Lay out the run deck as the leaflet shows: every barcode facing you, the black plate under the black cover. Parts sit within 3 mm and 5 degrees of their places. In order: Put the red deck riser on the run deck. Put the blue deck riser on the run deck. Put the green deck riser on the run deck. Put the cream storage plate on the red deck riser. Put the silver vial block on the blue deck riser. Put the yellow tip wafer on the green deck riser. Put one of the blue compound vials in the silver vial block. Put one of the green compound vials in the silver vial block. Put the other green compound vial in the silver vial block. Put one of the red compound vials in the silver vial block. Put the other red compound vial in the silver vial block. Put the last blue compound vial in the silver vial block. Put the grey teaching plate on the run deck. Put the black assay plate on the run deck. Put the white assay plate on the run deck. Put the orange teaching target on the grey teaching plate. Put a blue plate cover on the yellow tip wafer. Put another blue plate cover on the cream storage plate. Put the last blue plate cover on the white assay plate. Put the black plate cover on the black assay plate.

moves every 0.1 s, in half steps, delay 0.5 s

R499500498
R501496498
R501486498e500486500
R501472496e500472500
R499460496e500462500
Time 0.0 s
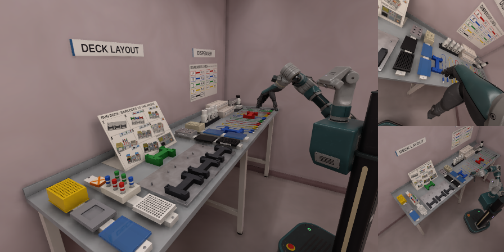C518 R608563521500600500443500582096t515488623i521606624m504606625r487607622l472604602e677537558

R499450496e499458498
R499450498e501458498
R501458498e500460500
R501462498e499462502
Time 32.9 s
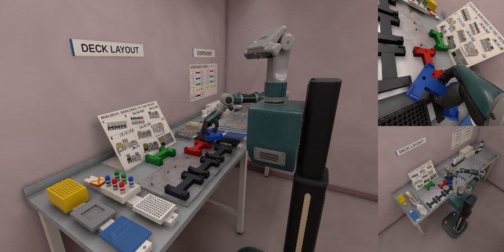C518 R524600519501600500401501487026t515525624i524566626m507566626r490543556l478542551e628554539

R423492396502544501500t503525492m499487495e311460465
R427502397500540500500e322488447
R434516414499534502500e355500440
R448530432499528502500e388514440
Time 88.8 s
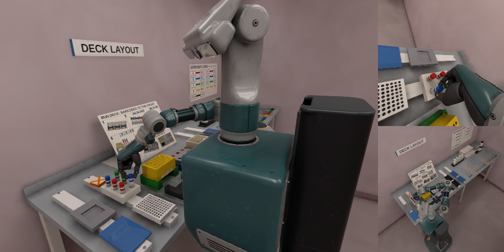C518 R441595408500600500402500480003t515534624i516561625m506544572r490540564l479539557e534548458

R501498498t501509497i501492497m500500497r500501497l500501498
Rm500500497l500501498
R502496499m500500497
R504480501500496500500m500501498r499501499l500501499
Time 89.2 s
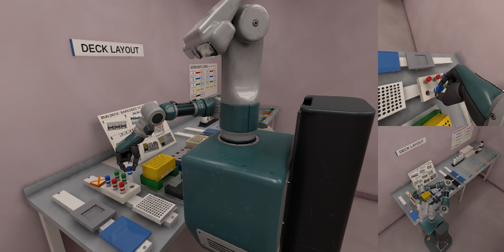C518 R441589408500600500402500480003t515534624i515562625m506544568r490540560l479539554e534546458

R510462509500492500500
R528452533500478500500
R549450555501460498500i501491498r500501499l500501499e568496502
R566458576500446500500
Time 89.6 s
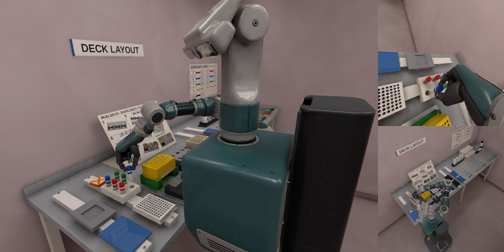C518 R441589408500600500402500480004t516534624i515562625m506544564r490541557l479540552e534546458

R574472585500440500500t501511497i502489497r500502499
R575486589501438498500t501512496i502487496
R575494589501436498500t501513496
R575502589501434498500i502486495e526506497
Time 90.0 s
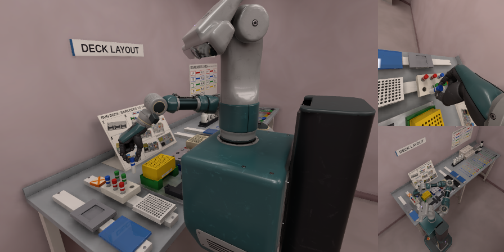C518 R447580415500600500407500464004t516534624i515562625m506545563r490542557l478542551e542544458

R577508589500434500500
R577510591501436498500
R579510592501436498500
R577514589502436499500
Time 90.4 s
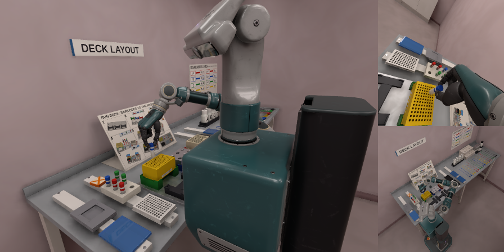C518 R463576435500600501432500426003t516535624i515562625m506545563r490543556l478542550e555548458

R575518583502440499500e489498501
R561524566501450496500e487478501
R545528549501462496500e492460498
R535530539503470497500e495460496
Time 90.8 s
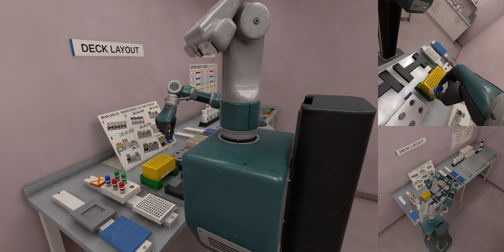C518 R479577455498600500474499403003t516535624i515562625m506545563r490543556l478542550e557549457

R528530526503480497500e496480499
R517526515502488499500e498496499
R507516504t500509498i501491498
R502504499t500505499i501495499l500500501
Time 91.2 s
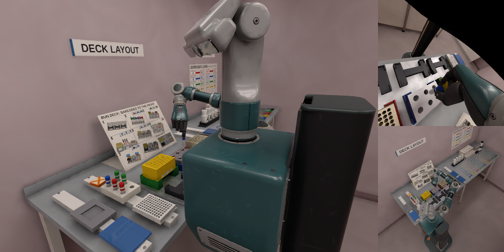C518 R491582470498600499508499400003t516535624i515562625m506545563r490543556l478542550e556548457

Rm500500501r500499501l501499501
Rm500500502l501499502
Rr500499501
hold
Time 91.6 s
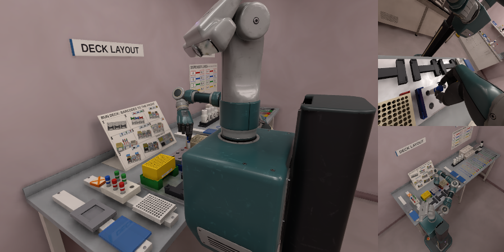C518 R496588475499600500522500402004t515534624i515562625m506545563r490543556l478542550e555543457

R501502498501500498500
R501508498499500498500
R501514498499500498500
R501516496
R501516496
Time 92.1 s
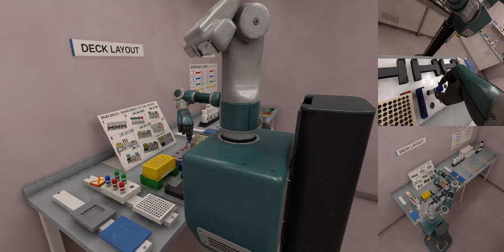C518 R496588475499600500522501402004t515534624i516562625m507545564r490542557l478541552e555543457

R501516496
R501516496
R501516496
R501514496
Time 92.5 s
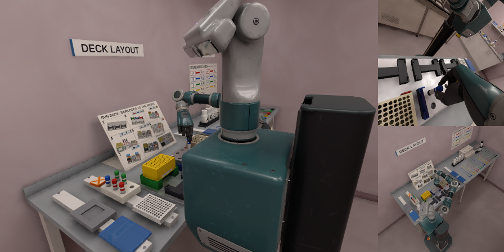C518 R496590476501600500521500402004t515534624i516562625m507545565r490542557l478541552e555544457

R501512496
R501508496
hold
R501500498
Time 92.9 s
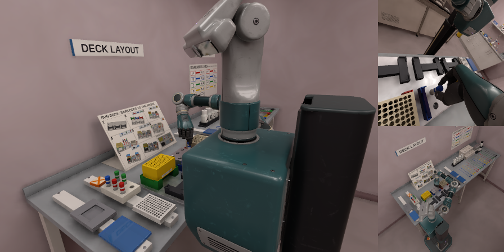C518 R496594475501600500521500402004t515534624i516562625m507545565r490542557l478541552e555545457

hold
hold
Rt501505498r500500501
R501498496t500502499i500497499
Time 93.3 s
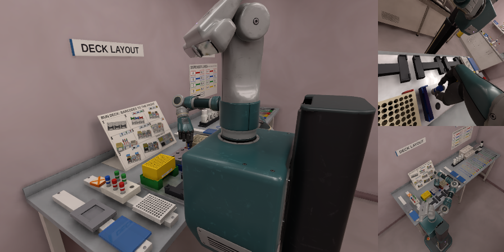C518 R496597475500600500522500402004t515534624i516562625m507545565r490542557l478541552e555545457

R501496496t500500501i500501500r500500499
Rt500499500r500500499
R501496498t500499500i500502500
R501486498t500498500i500502500
R499476496t500497500i500503500
R491470489t500490500i500508500m500499503r500500502l500499502
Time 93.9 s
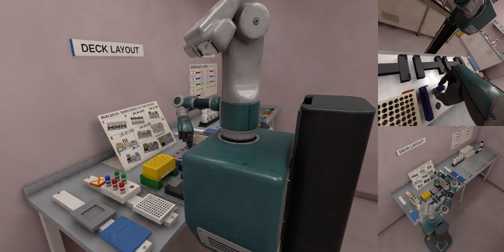C518 R496597475501600500522500402005t515534624i516562625m507545565r490542558l478541553e555546457

R479470478t500490500m500499504
R460474458m500500506r500498506l501497503
R440480440t500499500i499500500m500500506l501498503e468482502
R423484425t500499500i499500500r500501503l501499503
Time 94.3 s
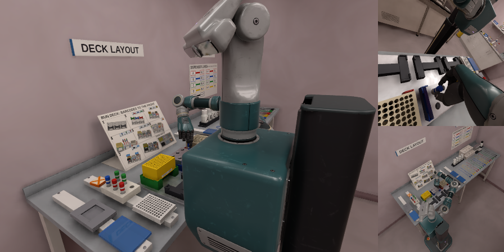C518 R496596475501600500521500402008t515532625i516565625m507545565r490542557l478541553e555545457

R414486419m500500503r500500502
R413492416500502500500r500500502l500500501
R414494419t500499500l500500501e437488497
R417496417r500500501e433486494
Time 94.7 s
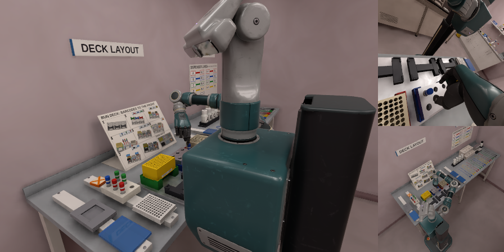C518 R490589469500600500522500402021t515522625i516572625m507544570r490541562l479539555e551542458

R417496415l500501501e430488491
R417498415e427494488
R417500415i500501500l500501501e426496484
R421502418499502502500e427496480
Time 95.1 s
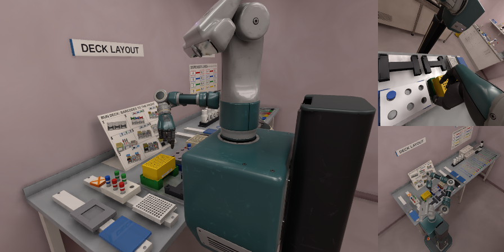C518 R473587454501600500521500402021t515521625i515572625m507544574r490541565l479538558e541541458

R425502424e428494476
R434504432
R444506441
R462508458
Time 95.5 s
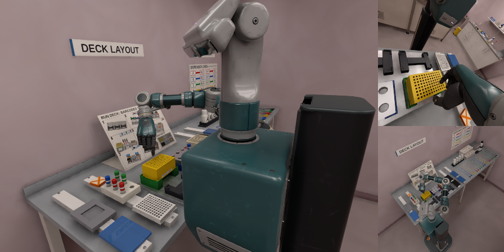C518 R455586436501600500521500402022t515521625i515572625m507544574r490541566l479539559e526538456

R476508475
R489506487
hold
hold
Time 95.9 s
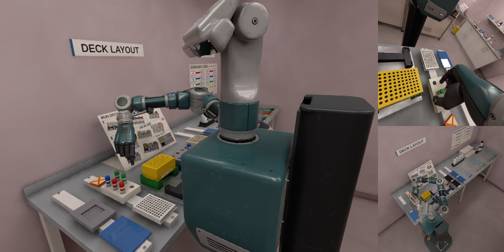C518 R437587418501600500520500402022t515521625i515573625m507544574r490541566l479539560e507537449

hold
R499512496
R499526498e496506499
R499536498
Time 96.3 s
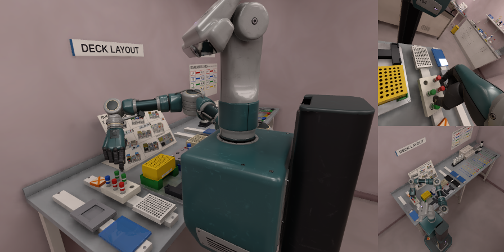C518 R433589414501600500520500402022t515521625i515573625m507544574r490541566l479539560e503538448

R499538498
R499534498
R501524498t500504500i500497500
R501514496t500506500i500495500
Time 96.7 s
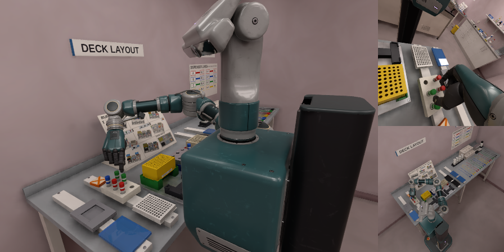C518 R432592414501600500520500402022t515521625i515573625m507544574r490541566l479539560e503539448

R501506498i500495500
Rt500505500i500494500
Rt500505500i500494500
R501500496t500505500i500494500
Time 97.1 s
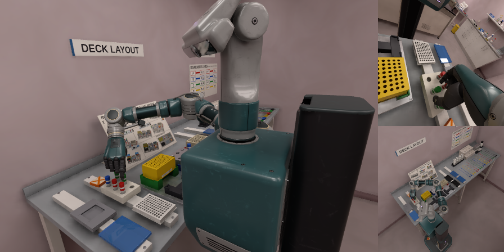C518 R432599414501600500520500402021t515522625i515573625m507544574r490541566l479539560e502542448

Rt500505500i500494500
Rt500505500i501494500
Rt500501499i500498499
Rt501506498i501493498m500500499l500500499
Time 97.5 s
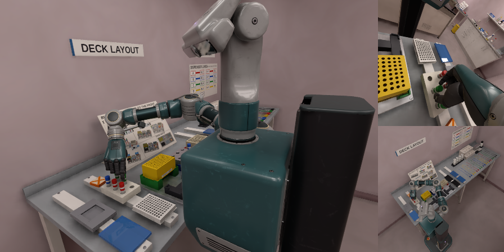C518 R432600414500600500520500402011t515529625i515566626m507544574r490541566l479539560e502542448

R501496498t501512496i502488496m500500497r500500497l500500497
R501486496t501515495i502486495l501500497
R501474496m500500497r500500497
R501462496i502486495m500500497r500500497l501501498
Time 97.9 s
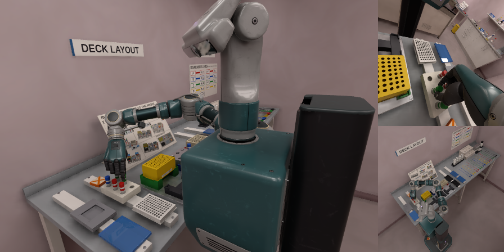C518 R432600414500600500520500402006t515532625i515562626m507544574r490541566l479539560e502543448

R501456496m500500497l501500498e501476496
R499460498m500500497r500500497l500500498
R501472498m500500497r500500497l500500498
R501486498
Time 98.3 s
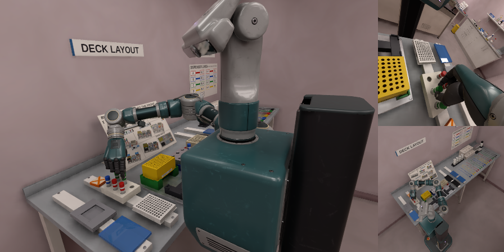C518 R432598414500600500520500402004t515533624i516560625m507544572r490541563l479539557e502542448

Rt502514496m500500497r500501498l500501498
hold
Rm500500497r499501498
R503496497
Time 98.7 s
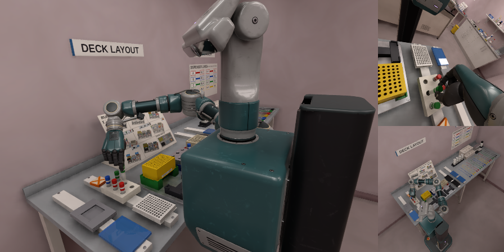C518 R432590414500600500520500402004t515533624i516560625m507544567r490540559l479540554e503537447

R504480501m500501498r499501499l500501499
R510462509
R528450528
R548446551e545480517
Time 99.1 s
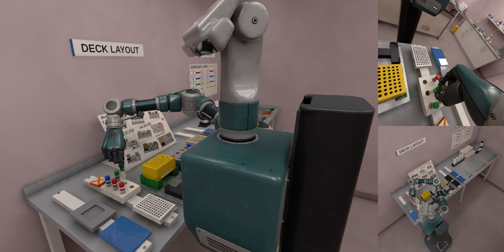C518 R432589414500600500520500402004t515533624i516560625m507544564r490541557l479541552e503537447

R569456575e566482522
R579472590e570496525
R584484595e572508524
R584492595501498498500e569510519
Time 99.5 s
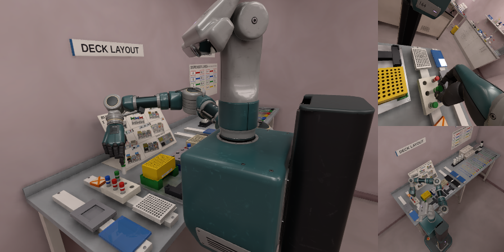C518 R433584416500600500520500402005t515533624i516560625m507545562r490542556l478542551e504536447

R582500595e562512515
R580504594e557514511
R579508592e547514509
R575512589e540516507
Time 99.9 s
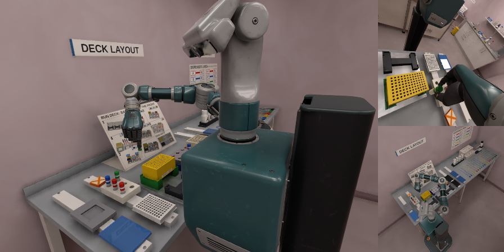C518 R451575436500600500520500402005t515533624i516560625m507545562r490542556l478542551e522533454

R572516586501498498500e528506504
R569522581e523494500
R562530571501500498500e515488498
R553536558e509494498
